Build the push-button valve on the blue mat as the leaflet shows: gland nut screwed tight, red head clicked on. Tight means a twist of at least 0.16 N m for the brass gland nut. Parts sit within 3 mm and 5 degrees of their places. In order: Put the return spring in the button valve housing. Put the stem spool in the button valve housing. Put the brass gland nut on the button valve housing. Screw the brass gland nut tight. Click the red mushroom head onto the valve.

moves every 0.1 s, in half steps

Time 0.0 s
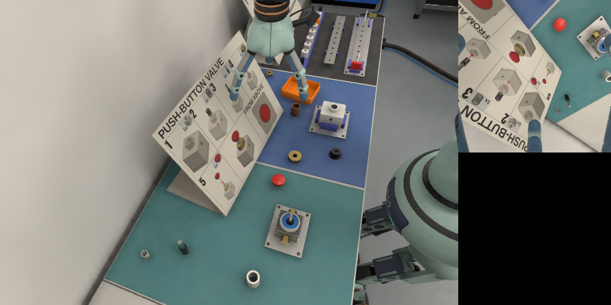C553 R514606371500600500492500400142t500418647i571541647m429541647e597533346

hold
B500502500
B501506500
B502511500
B502516500
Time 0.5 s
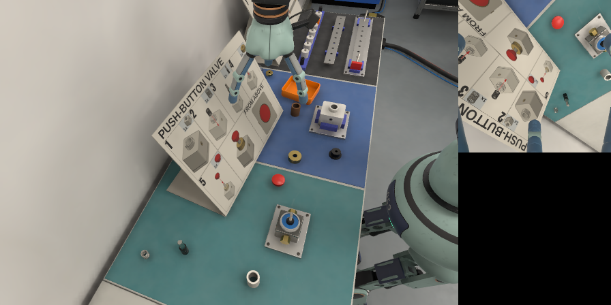C553 R513606368500600500492500400142t500418647i571541647m429541647e596533343

B503521500
B504526500
B504530500
B505533500
B505534500
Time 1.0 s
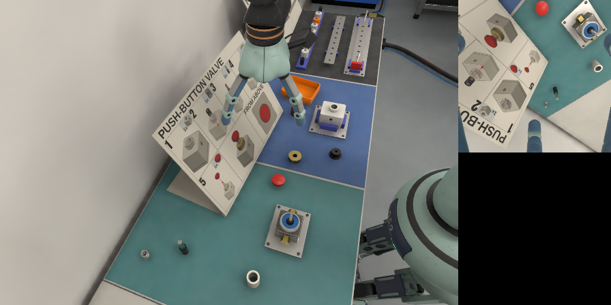C553 R510606352500600500492500400142t500418647i571541647m429541647e593533329

B505535499
B505535499
B505534500
B505534500
B505531500
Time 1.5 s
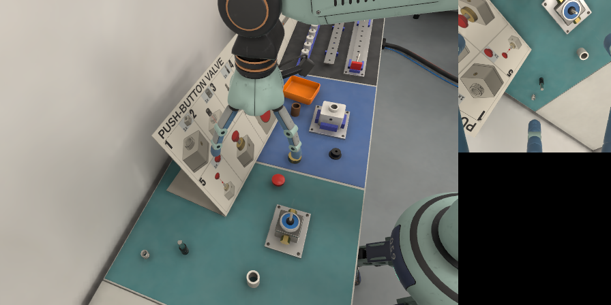C553 R505606334500600500492500400142t500418647i571541647m429541647e588533310

B504527500
B503523500
B503518500
B502513500
B501508500
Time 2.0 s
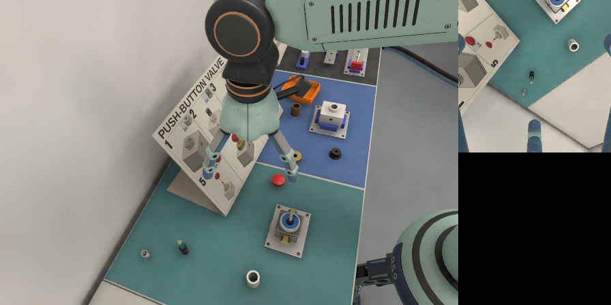C553 R503606323500600500492500400142t500418647i571541647m429541647e585533298

hold
hold
hold
hold
hold
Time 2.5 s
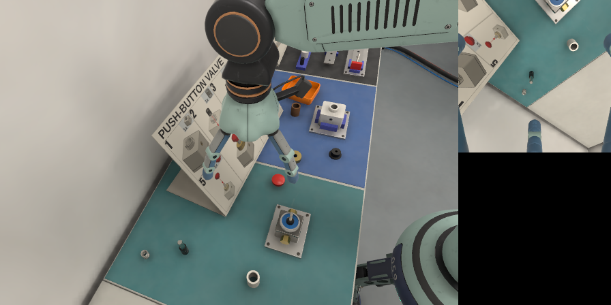C553 R503606323500600500492500400142t500418647i571541647m429541647e585533297

hold
hold
R487512494t500507500i494497500m506497500
R471526485t500512500i490494500m510494500
R453542475t500511500i490494500m510494500
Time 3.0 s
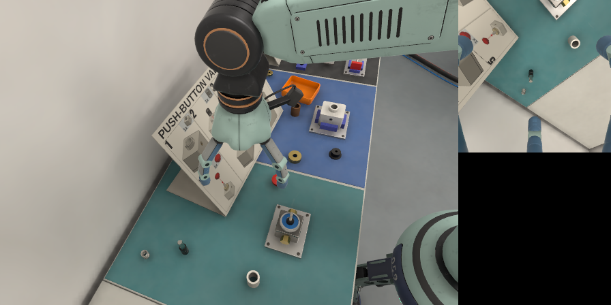C553 R499610321500600500492500400129t500428647i563536647m437536647e583534298

R439552468t500509499i491495499m509495499
R432558465t500506500i491495500m509495500
R432562465t500505500i490495500m510495500
R431564463t500505500i490494500m510494500
R430564462t500507500i490494500m510494500
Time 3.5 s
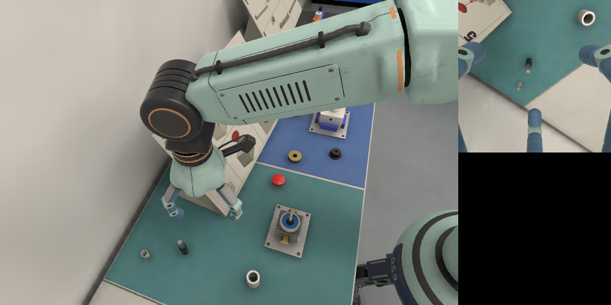C553 R480627311501600500492500400100t500438647i548528647m452528647e565542299

R428564463t500508500i490494500m510494500
R427560464t500508500i490494500m510494500
R420554468t500508500i490494500m510494500
R415544479t500509500i490494500m510494500
R413530490t500509500i495497500m505497500
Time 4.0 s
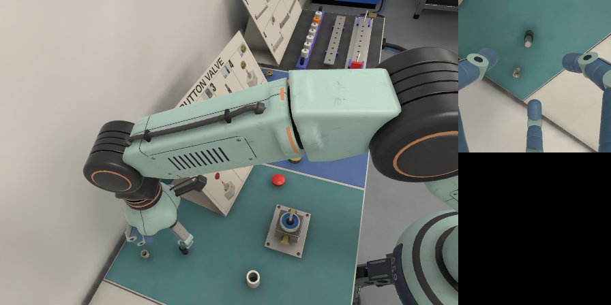C553 R458641303501600500492500400069t500451647i534519647m466519647e544558297

R412518500t500511500i495497500m505497500
R419520504t500512500i496498500m504498500
R432528506t500502500i496498499m504498499
R449544506t500510497i485491495m515491495
R463558505t500504499i495497499m505497499
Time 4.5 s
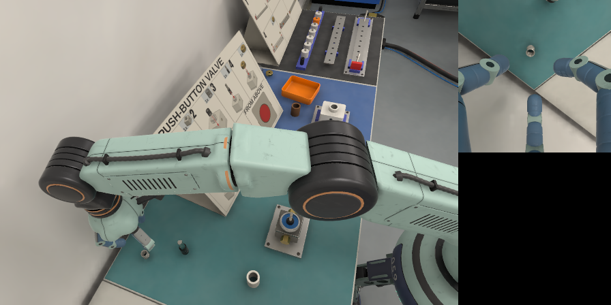C553 R440650304501600500492500400043t500465645i523513645m477513645e527583298

R473554503t500512497i489494496m511494496
R479542501t500500501i507504502m493504502
R488524500
Rt500496502i509505503
hold
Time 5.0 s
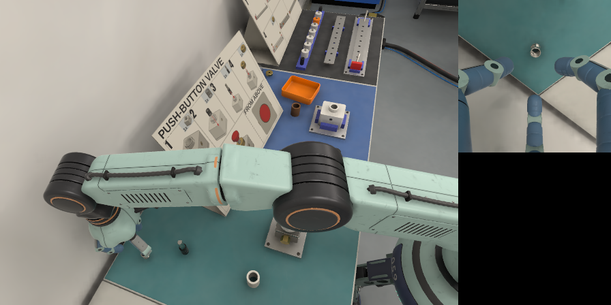C553 R436658304500600500492500400050t500466646i528516646m472516646e523593298

hold
R500518500
R502538499
R502556499
R501562497
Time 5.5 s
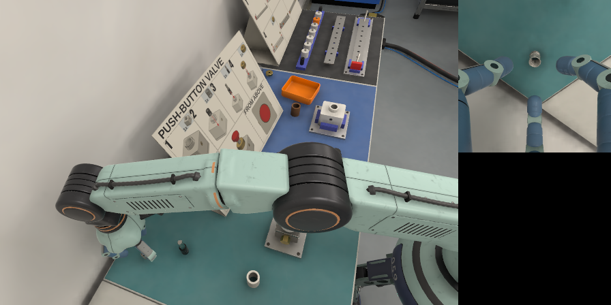C553 R437667304500600500492500400051t500466647i529517647m471517646e523594298

R501554497
R500542500
R500532500
R500522500
R500510500
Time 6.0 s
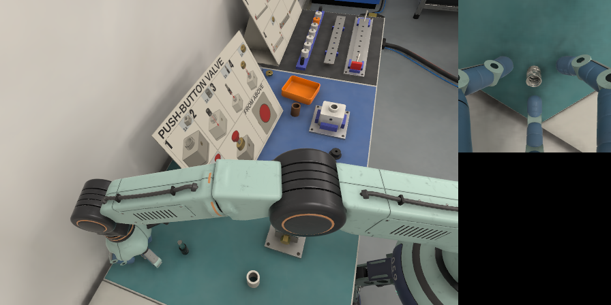C553 R437677304500600500492500400051t500466647i529517647m471517646e522597298

hold
R500500500
hold
Rt500506500i495497500m504497500
Rt500512500i489494500m510494500
Rt500512500i489494500
Rt500512500i489494500m510495500
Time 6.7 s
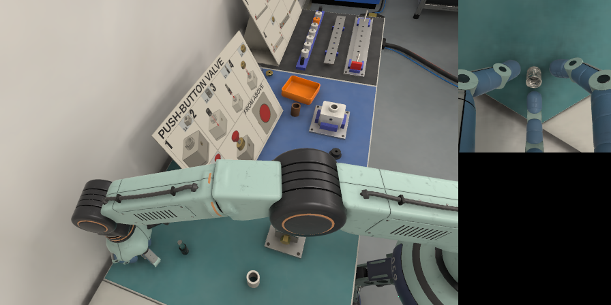C553 R437677304500600500492500400032t500476647i521512647m479512646e522597298

Rt500508500m507496500
Rt500504498i494496497m505497498
Rt500504500i496497500m503498500
Rt500502499i497498499m502499499
Rt500506498i492496497m507496497
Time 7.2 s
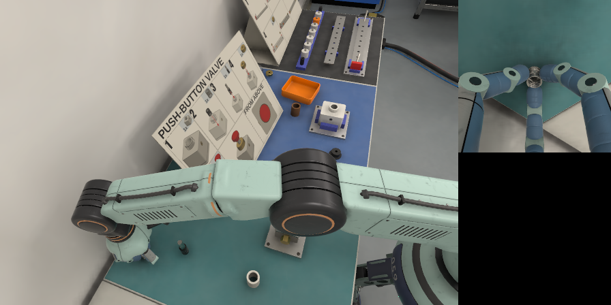C553 R437677304500600500492500400015t500485646i513507646m486508646e522597298

Rt500510495i487492492m513492493
R500498500t500511494i486492491m514492492
R500486500
R500468500t500510495i487493492
R500442500
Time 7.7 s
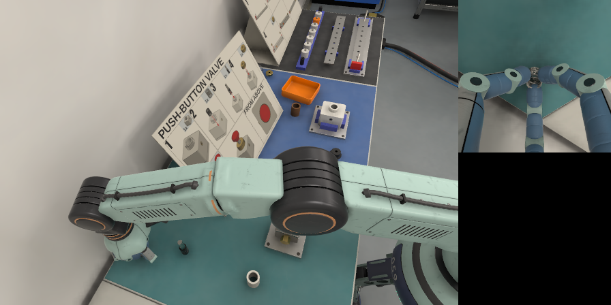C553 R436673304500600500492500400011t500487645i511506645m487507645e522595298

R502424499
R503408501
R508402502
R527410504
R549424509
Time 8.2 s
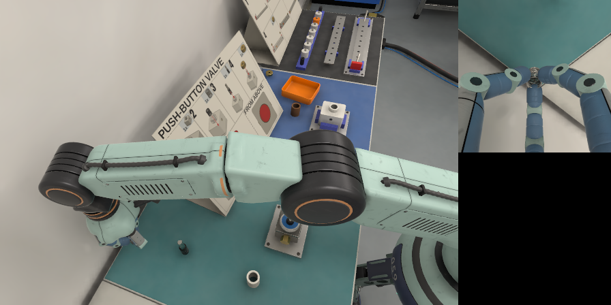C553 R439649304499600500492500400011t500487645i511506645m487507645e526584298

R575454513
R595478515
R605492515
R607498514
R606500520
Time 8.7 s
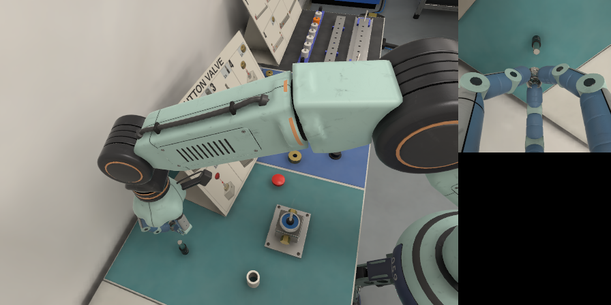C553 R465643308499600500492500400011t500487645i511506645m487507645e548554299

R602502529
R602502537
R600502545
R595502551
R592500557
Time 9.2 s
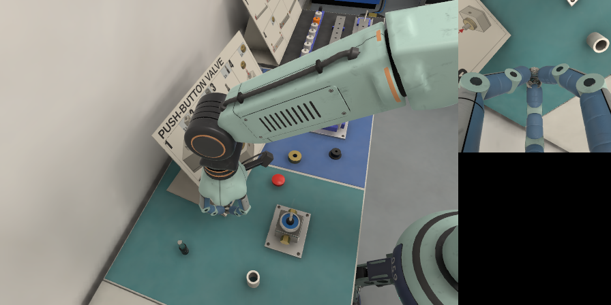C553 R492643319499600500492500400011t500487645i511506645m487507645e568540301

R586500566
R578500573
R571500578
R568500580i488493493m513492492
R569502584
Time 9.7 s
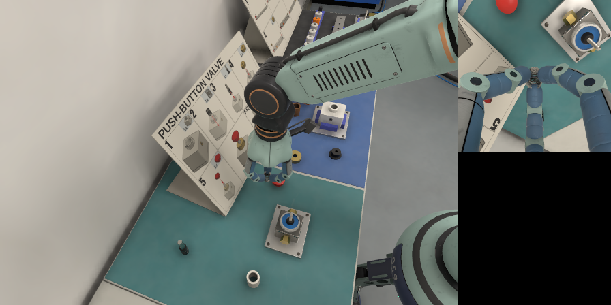C553 R514643339499600499492499400011t500487645i511506645m487507645e580535303

R567502585
R565502586
R564502585
R566502588
R568502587
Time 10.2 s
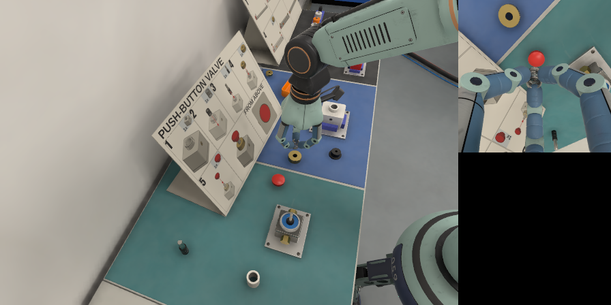C553 R533644362499600499492499400011t500487645i511506645m487507645e583535308

R569504589
R565504586
R564504585
R565502586
R566502588
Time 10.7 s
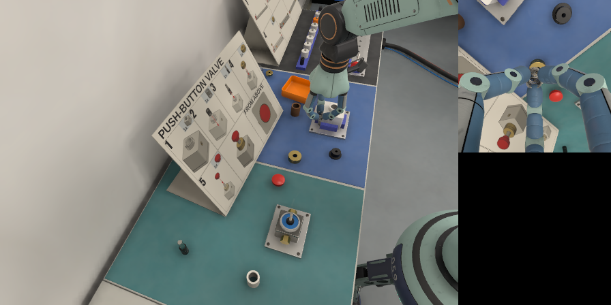C553 R552644385499600499492499400011t500487645i511506645m487507645e584537318

R565502586
R559502576
R549502561
R533502543
R521502529
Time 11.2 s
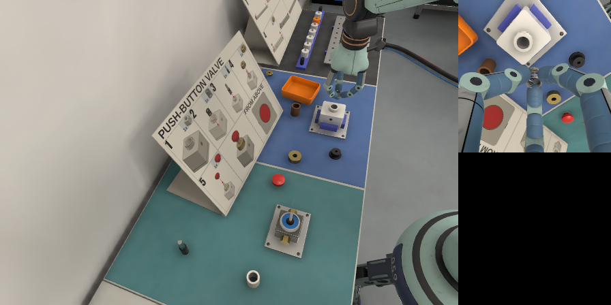C553 R567645404499600499492499400011t500487645i511506645m487507645e586541330

R513500516
R508500509
R503500505
Ri489493493m512491492
hold
